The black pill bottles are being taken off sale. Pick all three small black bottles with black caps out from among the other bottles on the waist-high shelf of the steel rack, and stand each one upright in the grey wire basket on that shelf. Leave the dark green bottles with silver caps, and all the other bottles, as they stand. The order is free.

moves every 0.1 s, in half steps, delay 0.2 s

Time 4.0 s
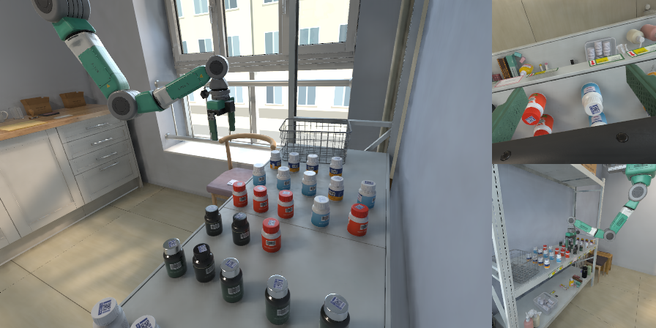C524 R475567471500600500545500589110e393535473

hold
R503498499
R513494499501496498500
R530484495504492495500e520488482
R550472488506486490500e533480468
R566460475508480486500e540470454
R577450464506476485500e548458440
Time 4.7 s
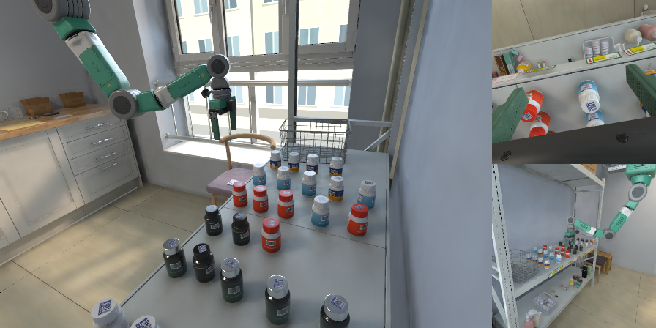C524 R478566471501600501543498590110e395534471

R580442446506474485500e551444422
R579438422504474484500e547434405
R566438395502476486500e536424391
R549440369500478489500e522414382
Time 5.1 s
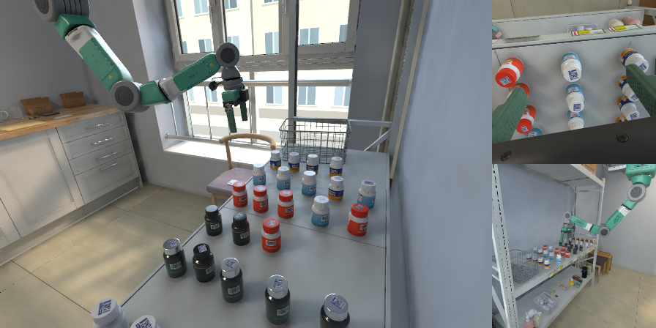C524 R493557465510599506528491596110e404526460

R529442339499482493500e504402372
R504446314495490496500e486398371
R475452296494498498500e468394372
R450454283494504500500e451394383
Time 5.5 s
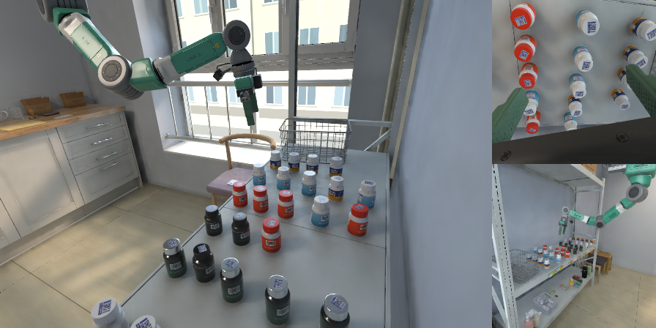C524 R503545440516598508512490599110e410508437

R427454280495510502500e441394396
R411452289495514502500e434402413
R403454307493516501500e434414430
R402456333493518501500e436424446
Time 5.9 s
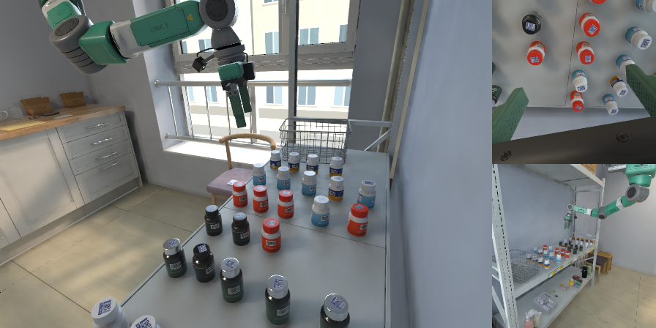C524 R495535397516599504513494599110e401487413

R412462365493516501500e447438461
R430468400496512500500e461454473
R457480441496508500500e476472484
R482490475
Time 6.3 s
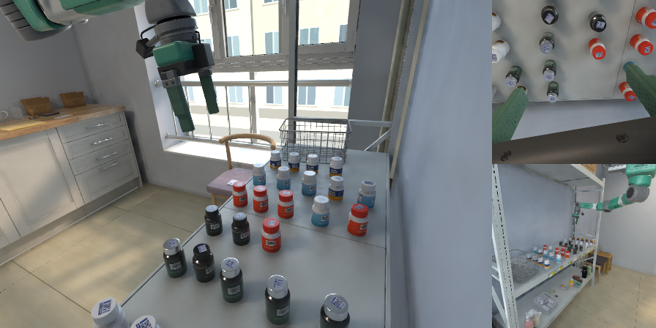C524 R476527363515599498525498597110e389472401

R495498496
R500500500
hold
hold
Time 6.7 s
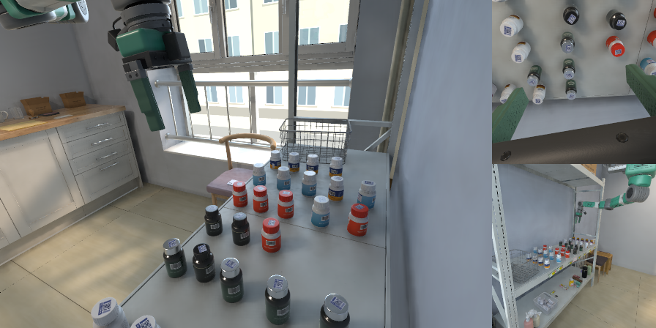C524 R470524355515599495528500596110e386468399

hold
R500506500e502506501
R500516500e502516501
R499528502e501526498
R501538503e501536498
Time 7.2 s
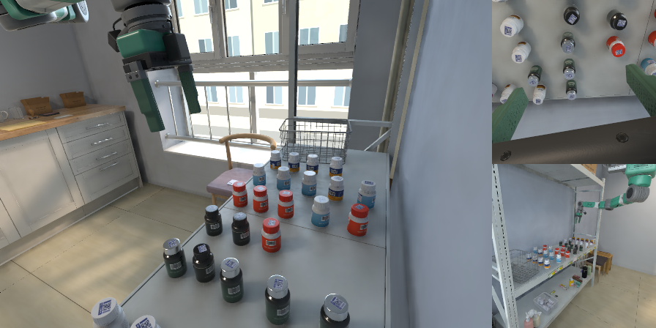C524 R470525355515599495528500596110e386468399

R500544500e503544499
R500552500e502548501
R500550500e502546501
R500544500e502542501
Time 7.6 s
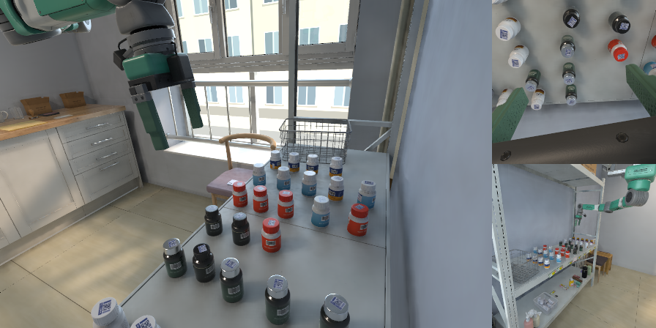C524 R470533355515599495528500596110e386475399

R500536500e500538500
R500534500e500534500
R500534500e501534498
R500538500e500538500
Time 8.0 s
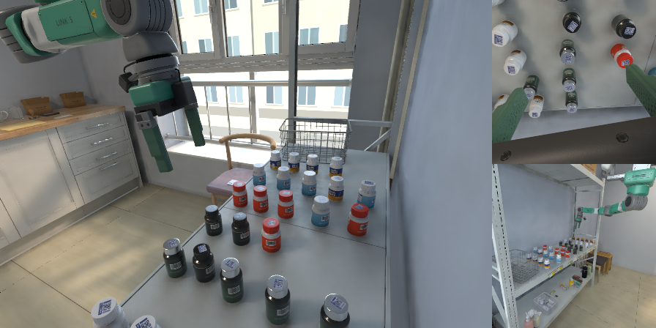C524 R470542355515599495528500596110e386484400

R500534500e500536500
R500534500e503536499
R502536501e501536498
R499544502e501544498
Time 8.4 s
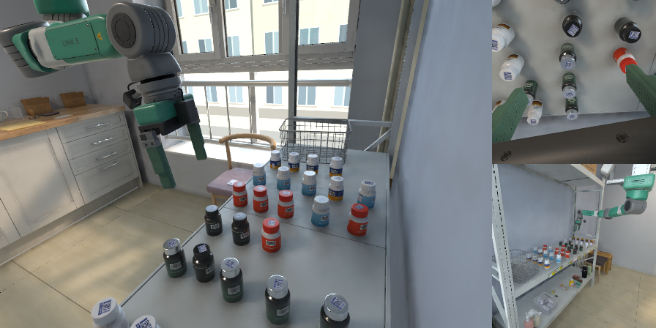C524 R470549355515599495528500596110e386491400

R500546500e500546500
R500546500e502544501
R500540500e503538499
R500536500e501536498
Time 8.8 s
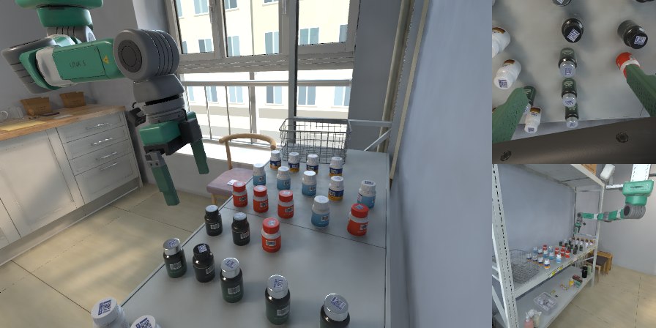C524 R470558355515599495528500596110e386500399

R500540500e500542500
R500538500e500540500
R500538500e500540500
R501542498e500540500
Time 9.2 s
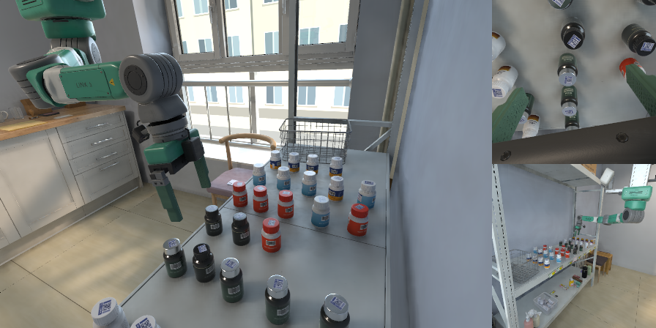C524 R470566355515599495528500596110e386508399

R500544500e500542500
R500542500e500542500
R500538500e500540500
R500538500e500540500
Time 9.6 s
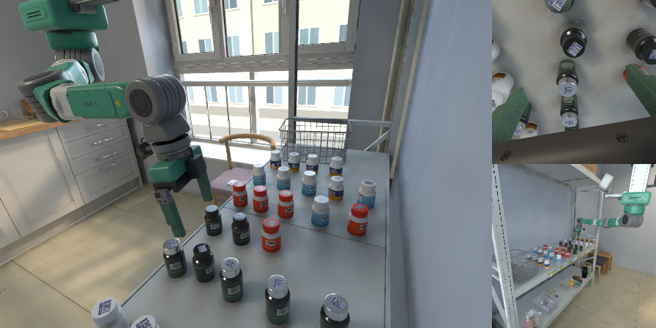C524 R470574355515599495528500596110e386516399

R500542500e500542500
R500540500e500540500
R500536500e500538500
R500526500e501532498
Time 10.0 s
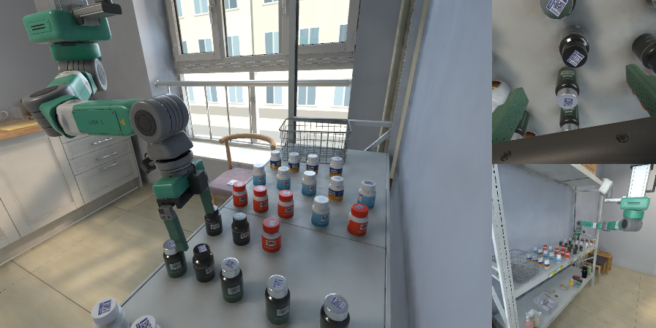C524 R470582355515599495528500596110e386524399

R500518500e501522498
hold
hold
hold
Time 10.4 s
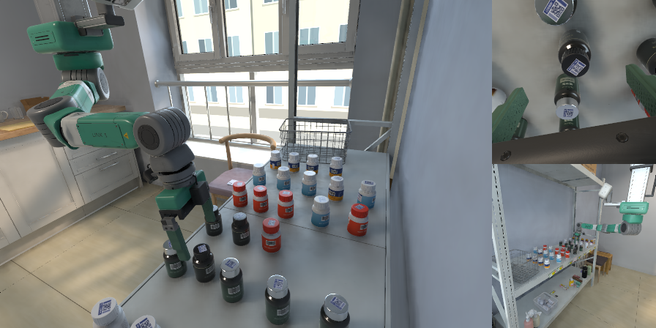C524 R470587355515599495528500596110e386531399

hold
hold
R499504502500500500460
R498518504
R500536506
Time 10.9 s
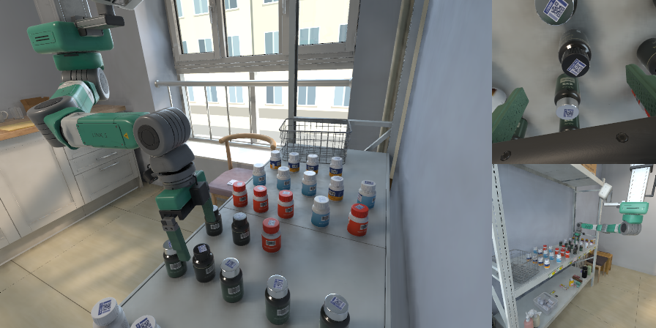C524 R470587355515599495528500596109e386531399

R500554506
R500562504
R500556500
R503548499
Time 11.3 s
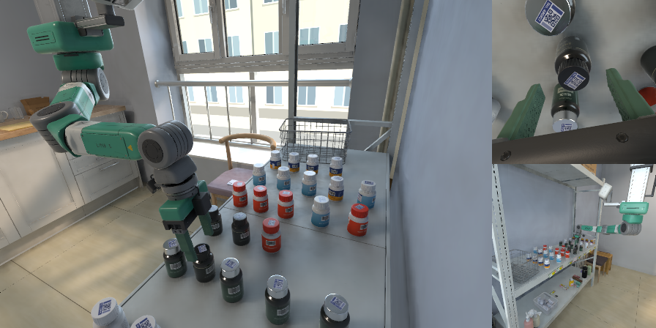C524 R470595356515599495528500596070e385534400

R502534501
R500524500
R500512500
hold
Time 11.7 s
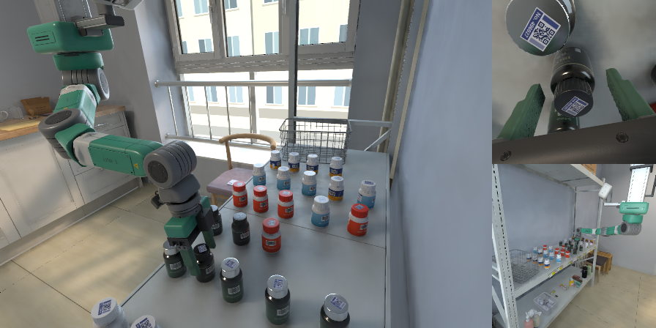C524 R471604356515599496528500596070e387539402

hold
hold
R498500499502500501472
hold
hold
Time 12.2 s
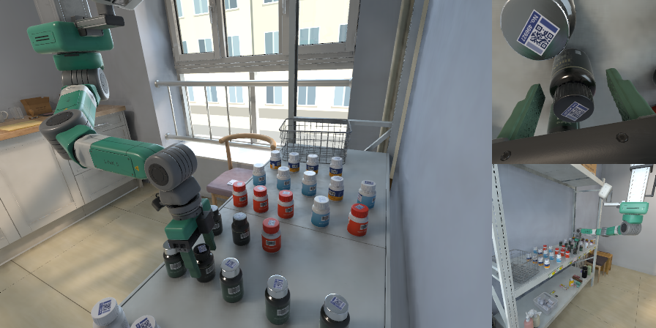C524 R471605356515599495528500596070e387540402

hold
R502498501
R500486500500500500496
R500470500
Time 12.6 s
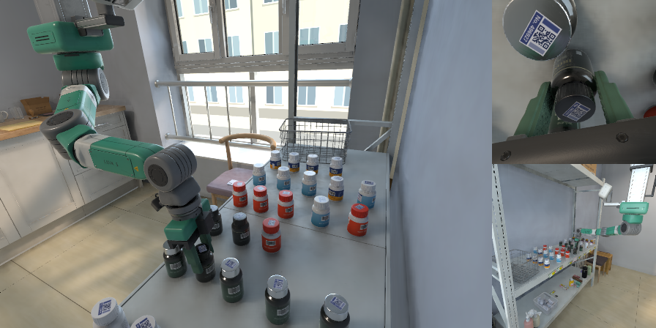C524 R470605356515599496528500596046e387540402

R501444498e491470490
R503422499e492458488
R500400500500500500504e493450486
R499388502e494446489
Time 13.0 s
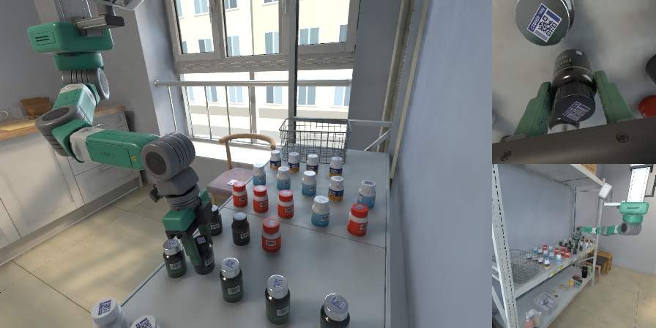C524 R471597356515599496528500596047e387537401

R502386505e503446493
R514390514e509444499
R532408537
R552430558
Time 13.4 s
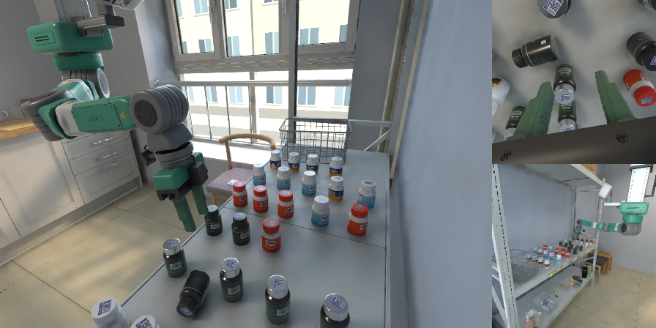C524 R471574357515599496528500596047e385527398

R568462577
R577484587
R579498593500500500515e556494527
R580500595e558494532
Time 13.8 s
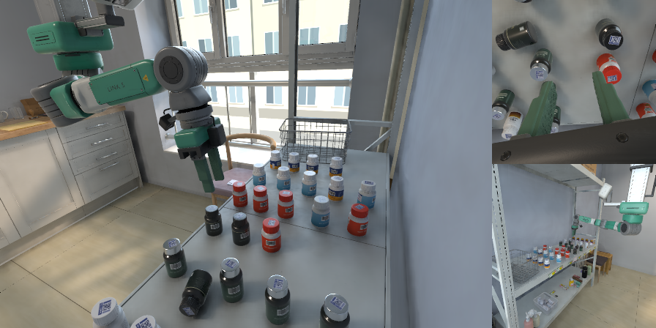C524 R482562369515599496528500596041e392519401

R577498592501500498493e562492534
R578498590
R580500589
R576500583
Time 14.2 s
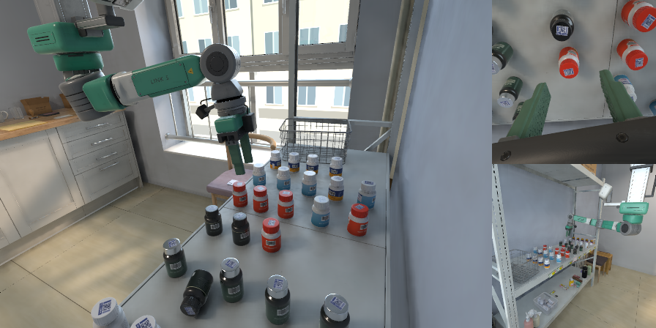C524 R498562388515599496528500596046e404518407

R565498569
R545500549
R523500524
hold
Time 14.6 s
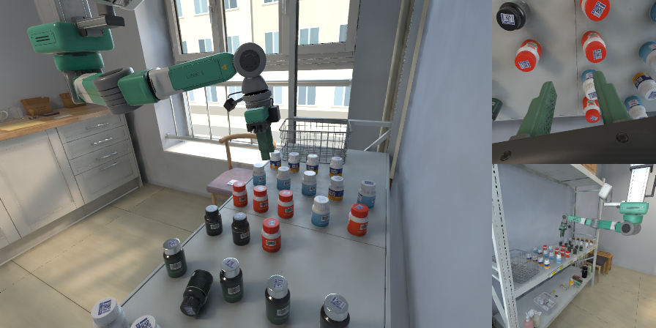C524 R512562403515599496528499596042e417517418

hold
hold
hold
B500497500
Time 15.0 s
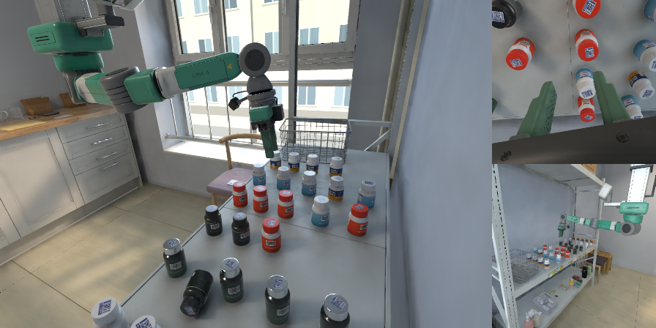C524 R514562405515599496528499596042e420517420

B500489500
B500477500
B500465500
B500453500
B500444501
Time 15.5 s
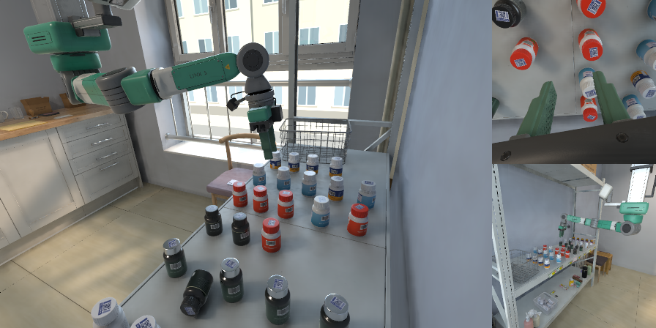C524 R512562402515599496528499596042e418517417

B500437501
B500433500
B500431500
B500431500
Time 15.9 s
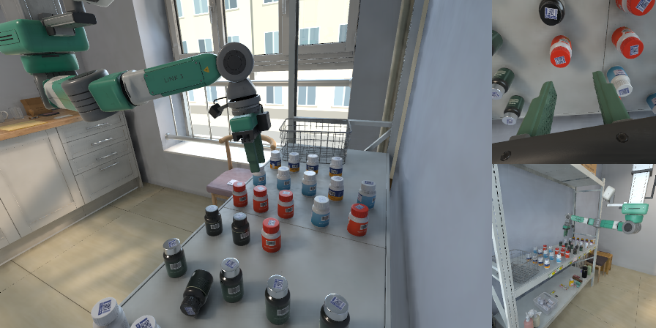C524 R502562383515599496528500596042e408517397

B500432501
B500438501
B499445501
B499455500
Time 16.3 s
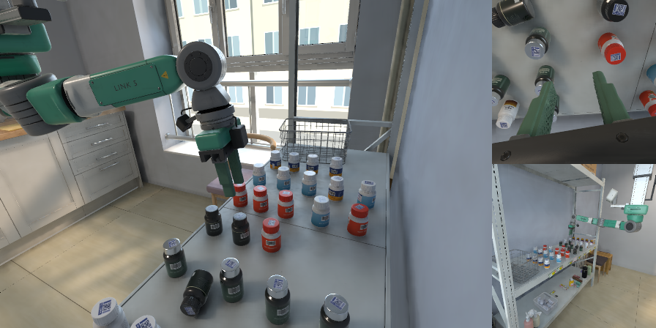C524 R489562358515599496528500596042e396517373

B500465500
B501477500
B500490500
hold
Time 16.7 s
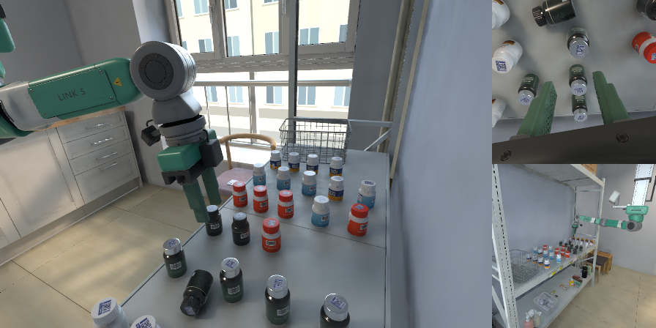C524 R480562340515599496528499596042e387517355

hold
hold
hold
hold
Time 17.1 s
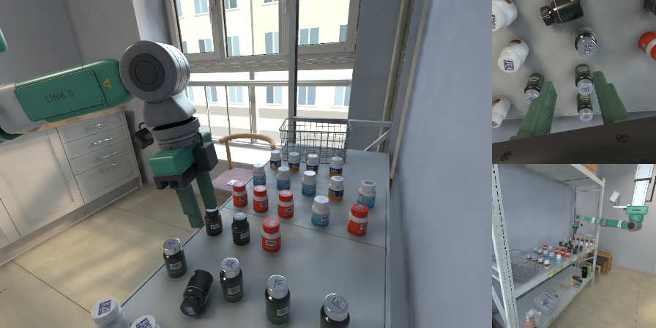C524 R479562338515599496528499596042e385517353

R498506499504508500518
R496510500508518501500
R494514500510524502500
R494516500511526500500
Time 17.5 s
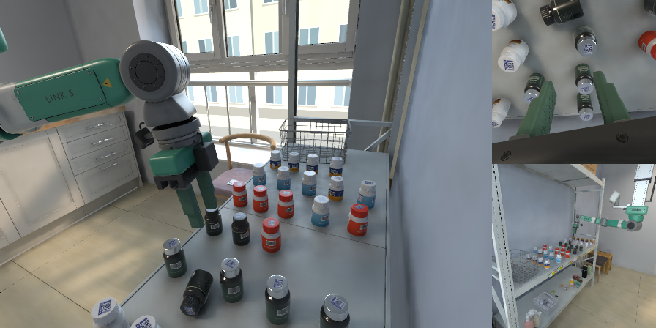C524 R479562338515599497530499595052e385517353

R494518500511528500500
R492518499510528502500
R493518501512530503500
R493518501512530503500
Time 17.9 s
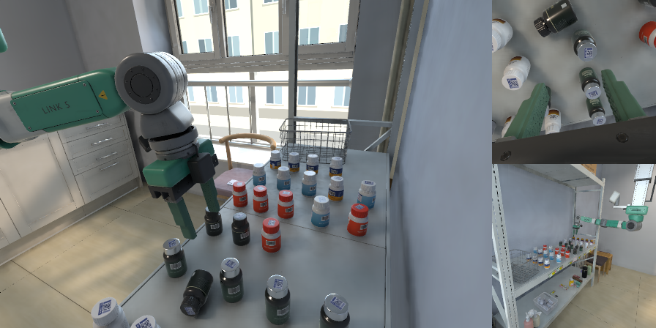C524 R478565338515599501546492588060e385520352

R491518501512532503500
R491518501514532503500
R491520501513532505500
R493520501513532505500
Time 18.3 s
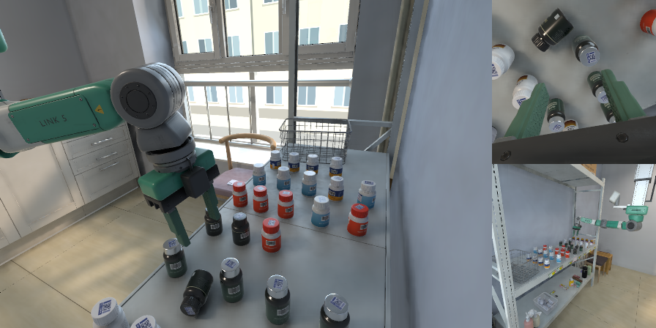C524 R476569338514599506564486575060e384522352

R492518503513534505500
R488520502513534505500e494510493
R489522500512534507500e495506496
R491520501512534507500
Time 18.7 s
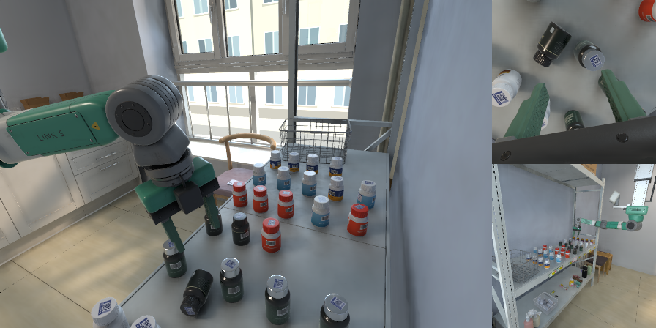C524 R475573339512598513581483557060e384525352

R491520501514534508500
R490520498514534508500
R492520499511532509500
R493520501511532509500
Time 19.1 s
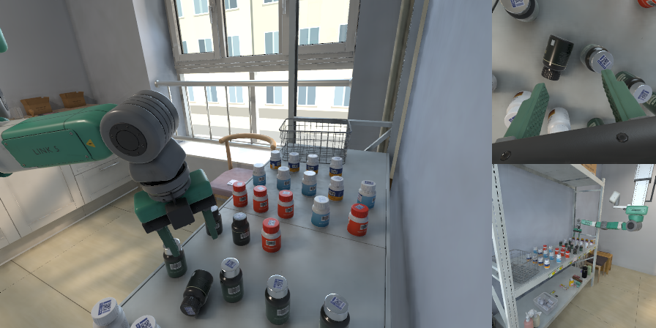C524 R473577339511598519592483534060e383527351

R493518501511532509500
R492518499511530509500
R492516499511528509500
R491516501509528510500
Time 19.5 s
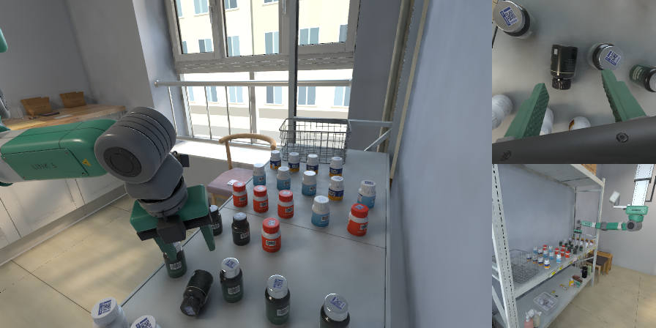C524 R471581339510596525599487511060e383530352

R493516501509526510500
R494516500509526510500
R494514500510524508500
R494512500508522507500
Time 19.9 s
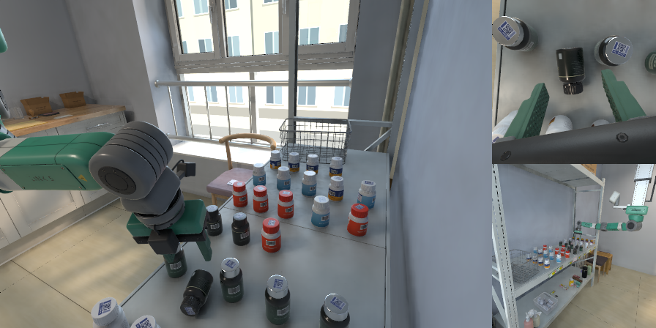C524 R469584339509595529599494490060e383531352

hold
R500502500501504503500
hold
hold
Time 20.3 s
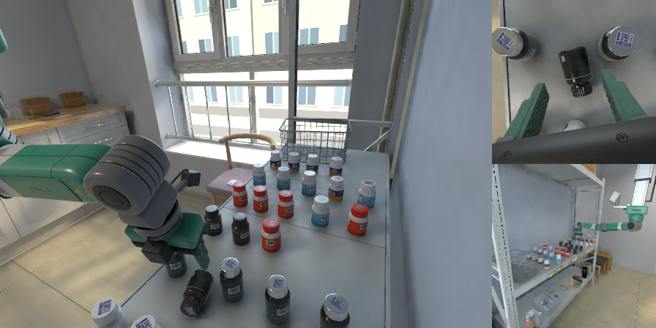C524 R468587338508594533597500476060e383533353

hold
R500514500494494493500
R502530501491490485500
R499554502493490486500e469536481
